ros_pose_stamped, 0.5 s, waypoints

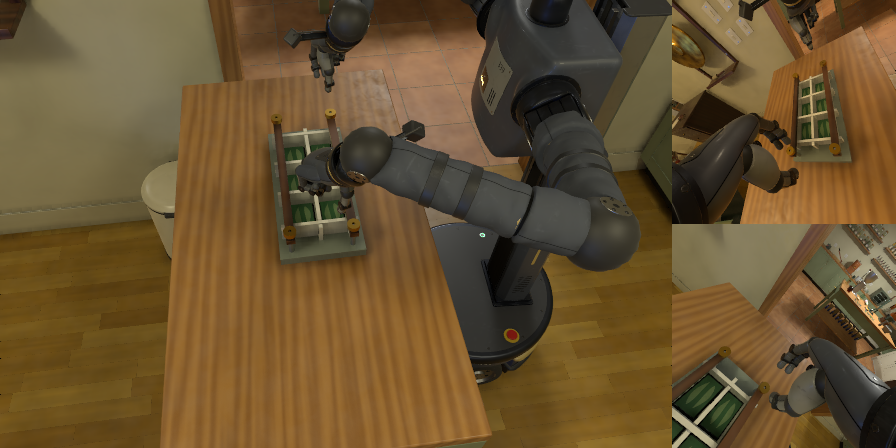R 474 -47 196, 0 0 -100, 26 -97 0, 37, tips 15 20 124, 24 72 126, 6 72 125, -10 40 66, -21 39 60. L 479 313 225, 0 0 -100, -53 85 0, 37, tips 15 -20 124, 24 -72 126, 6 -72 125, -10 -40 66, -21 -39 60. Base. Camera 512 916 930, -4 -61 -79, -100 7 0
right_pose: {position: {x: 0.4737, y: -0.0470, z: 0.1963}, orientation: {x: -0.991, y: -0.132, z: -0.002, w: 0.002}}
right_gripper: {position: 0.0371}
right_thumb: {thumb_x: 0.0152, thumb_y: 0.0203, thumb_z: 0.1244}
right_index: {index_x: 0.0238, index_y: 0.0725, index_z: 0.1256}
right_middle: {middle_x: 0.0058, middle_y: 0.0724, middle_z: 0.1254}
right_ring: {ring_x: -0.0100, ring_y: 0.0400, ring_z: 0.0660}
right_little: {little_x: -0.0213, little_y: 0.0392, little_z: 0.0598}
left_pose: {position: {x: 0.4788, y: 0.3133, z: 0.2251}, orientation: {x: 0.273, y: -0.962, z: 0.000, w: 0.002}}
left_gripper: {position: 0.0371}
left_thumb: {thumb_x: 0.0152, thumb_y: -0.0203, thumb_z: 0.1244}
left_index: {index_x: 0.0238, index_y: -0.0725, index_z: 0.1256}
left_middle: {middle_x: 0.0061, middle_y: -0.0724, middle_z: 0.1254}
left_ring: {ring_x: -0.0098, ring_y: -0.0404, ring_z: 0.0660}
left_little: {little_x: -0.0215, little_y: -0.0393, little_z: 0.0596}
base: {forward: 0.0000, left: 0.0000, turn_left: 0.000}

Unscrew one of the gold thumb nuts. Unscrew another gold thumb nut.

right_pose: {position: {x: 0.4693, y: -0.0515, z: 0.1741}, orientation: {x: -0.947, y: 0.321, z: 0.001, w: 0.001}}
right_gripper: {position: 0.0318}
right_thumb: {thumb_x: 0.0152, thumb_y: 0.0224, thumb_z: 0.1244}
right_index: {index_x: 0.0237, index_y: 0.0704, index_z: 0.1256}
right_middle: {middle_x: 0.0058, middle_y: 0.0702, middle_z: 0.1254}
right_ring: {ring_x: -0.0100, ring_y: 0.0405, ring_z: 0.0663}
right_little: {little_x: -0.0209, little_y: 0.0392, little_z: 0.0600}
left_pose: {position: {x: 0.4666, y: 0.2988, z: 0.1966}, orientation: {x: -0.089, y: -0.996, z: -0.001, w: 0.001}}
left_gripper: {position: 0.0319}
left_thumb: {thumb_x: 0.0152, thumb_y: -0.0224, thumb_z: 0.1244}
left_index: {index_x: 0.0237, index_y: -0.0704, index_z: 0.1256}
left_middle: {middle_x: 0.0060, middle_y: -0.0707, middle_z: 0.1253}
left_ring: {ring_x: -0.0103, ring_y: -0.0404, ring_z: 0.0663}
left_little: {little_x: -0.0206, little_y: -0.0389, little_z: 0.0597}
